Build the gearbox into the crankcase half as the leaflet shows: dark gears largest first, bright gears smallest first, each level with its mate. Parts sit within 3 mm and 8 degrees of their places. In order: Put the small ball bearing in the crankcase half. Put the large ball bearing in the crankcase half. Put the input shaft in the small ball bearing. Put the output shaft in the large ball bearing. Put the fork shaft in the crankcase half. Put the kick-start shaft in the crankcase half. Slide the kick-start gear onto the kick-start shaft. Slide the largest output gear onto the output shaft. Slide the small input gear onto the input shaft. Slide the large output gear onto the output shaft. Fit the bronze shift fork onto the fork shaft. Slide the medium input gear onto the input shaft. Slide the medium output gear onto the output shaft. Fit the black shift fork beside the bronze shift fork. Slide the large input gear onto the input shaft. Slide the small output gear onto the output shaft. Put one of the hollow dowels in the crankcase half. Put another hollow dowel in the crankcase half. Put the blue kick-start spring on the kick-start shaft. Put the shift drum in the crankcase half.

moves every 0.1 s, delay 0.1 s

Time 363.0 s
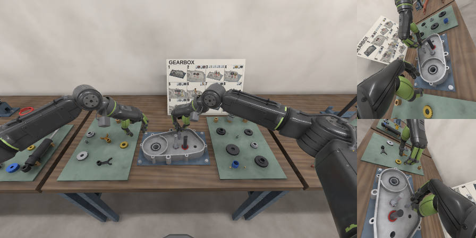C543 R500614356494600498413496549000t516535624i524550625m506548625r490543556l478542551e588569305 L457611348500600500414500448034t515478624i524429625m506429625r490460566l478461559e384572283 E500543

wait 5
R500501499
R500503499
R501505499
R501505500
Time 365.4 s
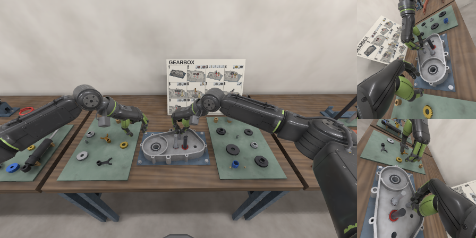C543 R500618356494600498413495549000t516535624i524550625m506548625r490543556l478542551e588571305 L457611348500600500414500448034t515478624i524429625m506429625r490460566l478461559e384572283 E500543

Rt499494501i501512501m501515501r500497508l501498507
Rt499494500i499510499m500513500
Rm500506500r500500504l500500503
Rt500499500i499502499m500501500l500500502
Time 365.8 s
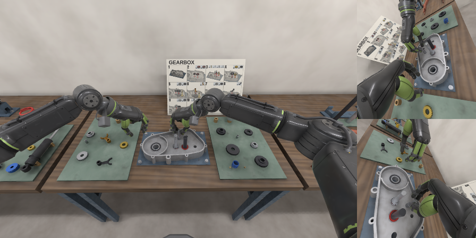C543 R499619356494600498413495549018t515530624i525562626m507563625r490540564l479539558e587571305 L457611348500600500414500448034t515478624i524429625m506429625r490460566l478461559e384572283 E500543

R501498499
Rt500497500i500504500m500503500r500500501
R501497499m500504500
Rt500497500
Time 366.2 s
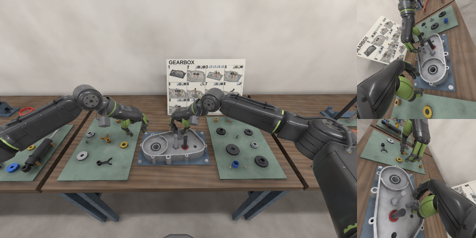C543 R499618356494600498413495549024t515527624i524566625m507566625r490540566l479539560e587571305 L457611348500600500414500448034t515478624i524429625m506429625r490460566l478461559e384572283 E500543

hold
hold
R500489500
R500479500
R500468498
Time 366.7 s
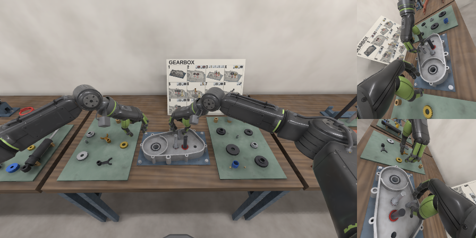C543 R499617356494600498413495549028t515526624i524568625m507568625r490540566l479539560e587570305 L457611348500600500414500448034t515478624i524429625m506429625r490460566l478461559e384572283 E500543

R503462498t500498500i500502500m500502500e502480502
R514469502500501500500
R526480508500502500500t500496500i500503500m500504500
R536491511500503499500
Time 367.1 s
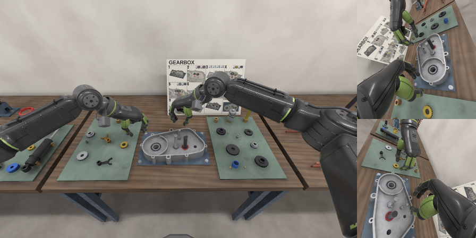C543 R502603357494600498413495549030t515524624i524570625m507570625r490540566l479539560e589563305 L457611348500600500414500448034t515478624i524429625m506429625r490460566l478461559e384572283 E500543

R541498513500503499500t500496500i500504500m500504500
R542499514500503499500
R541498514500503499500t500496500i500504500m500503500
R539498513500503499500e513497491
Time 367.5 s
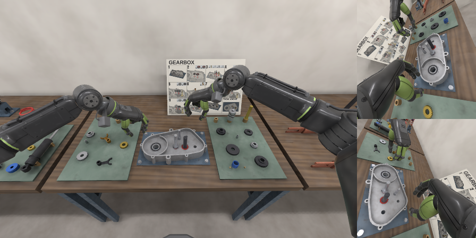C543 R519601363495600499415496553039t515520624i524574625m507574625r490540566l479539560e597563301 L457611348500600500415500448034t515478624i524429625m506429625r490460566l478461559e384572283 E500543

R539498513500503499500
R539498514500504499500
R539500514500504499500
R540500515501503499500
